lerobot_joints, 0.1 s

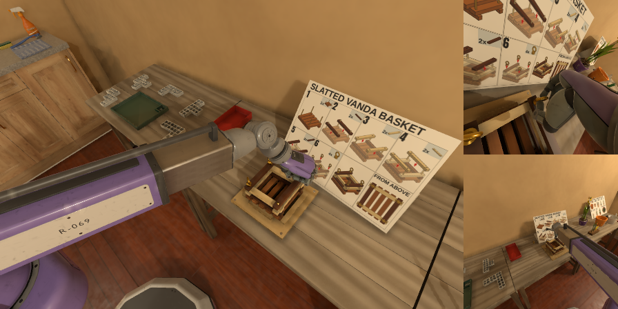R joints 25 79 137 -27 -53 51, 662 -347 880, 0 2 -100, 43 -90 -2, 0, tips 18 38 105, 19 58 104, 7 36 86, -9 31 78, -18 32 70. Torso joints 697. Base. Camera 228 -480 1485, 51 45 -73, 54 -83 -14
{"j1.pos": 25.1, "j2.pos": 79.3, "j3.pos": 137.4, "j4.pos": -27.3, "j5.pos": -53.0, "j6.pos": 50.9, "grip.pos": 0, "thumb_x.pos": 17.9, "thumb_y.pos": 37.8, "thumb_z.pos": 104.7, "index_x.pos": 18.9, "index_y.pos": 58.2, "index_z.pos": 103.9, "middle_x.pos": 6.5, "middle_y.pos": 36.4, "middle_z.pos": 86.4, "ring_x.pos": -8.6, "ring_y.pos": 31.3, "ring_z.pos": 78.5, "little_x.pos": -18.3, "little_y.pos": 31.9, "little_z.pos": 70.3, "t1.pos": 696.9, "forward.pos": 0.0, "left.pos": 0.0, "turn_left.pos": 0.0}

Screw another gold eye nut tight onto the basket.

{"j1.pos": 21.2, "j2.pos": 79.9, "j3.pos": 179.0, "j4.pos": -37.2, "j5.pos": -71.9, "j6.pos": 82.6, "grip.pos": 0, "thumb_x.pos": 18.7, "thumb_y.pos": 39.9, "thumb_z.pos": 102.6, "index_x.pos": 18.5, "index_y.pos": 58.1, "index_z.pos": 104.0, "middle_x.pos": 6.4, "middle_y.pos": 36.3, "middle_z.pos": 86.6, "ring_x.pos": -8.7, "ring_y.pos": 31.4, "ring_z.pos": 77.3, "little_x.pos": -18.0, "little_y.pos": 32.1, "little_z.pos": 71.0, "t1.pos": 696.9, "forward.pos": 0.1, "left.pos": -0.1, "turn_left.pos": 0.0}
